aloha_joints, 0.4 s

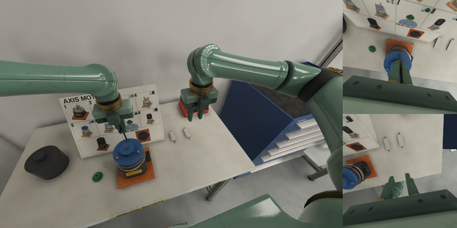R joints 84 49 -78 115 127 -120 108, 416 -214 263, 0 0 -100, -3 -100 0, 30. L joints 110 15 -117 92 128 -80 89, 465 56 233, 1 0 -100, -7 -100 0, 4. Torso joints 410. Base. Camera 119 -25 628, 66 -21 -72, -31 -95 0
[1.920, 0.269, -2.040, 1.606, 2.238, -1.393, 1.548, 0.04, 1.466, 0.859, -1.353, 2.006, 2.221, -2.099, 1.878, 0.27, 0.410, 0.000, 0.000, 0.000]

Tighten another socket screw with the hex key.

[1.788, 0.318, -1.866, 1.599, 2.168, -1.567, 0.729, 0.00, 1.466, 0.859, -1.353, 2.004, 2.221, -2.100, 1.878, 0.27, 0.410, 0.000, 0.000, 0.000]
